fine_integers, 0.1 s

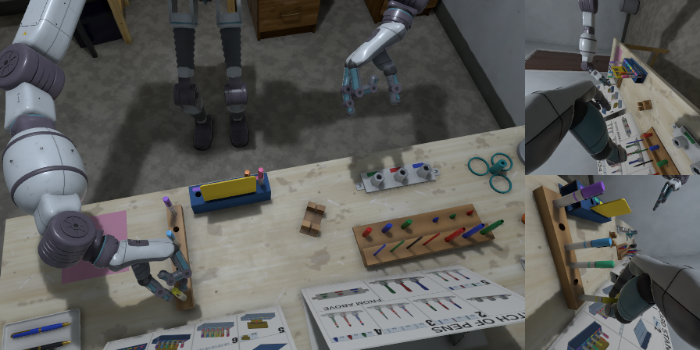R 995 17 127, 61 36 -71, -51 86 -1, 4, tips 21 40 153, 24 74 155, 8 54 93. L 604 471 273, 74 21 -64, -27 96 0, 61, tips 21 -2 153, 21 -114 154, 8 -54 93. Base. Camera 1138 203 987, -44 1 -90, 1 100 1
99541,1711,12696,-6307,22833,2543,384,2141,3988,15299,2409,7383,15503,844,5442,9291,60353,47052,27296,-3142,22533,1480,6144,2102,-224,15296,2112,-11374,15431,839,-5442,9282,0,0,0

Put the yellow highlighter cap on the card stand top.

99544,1701,12697,-6306,22834,2543,0,2136,4300,15298,2409,6883,15503,848,5376,9230,60350,47051,27296,-3142,22534,1480,6174,2081,-207,15302,2106,-11369,15429,838,-5442,9293,0,2,1
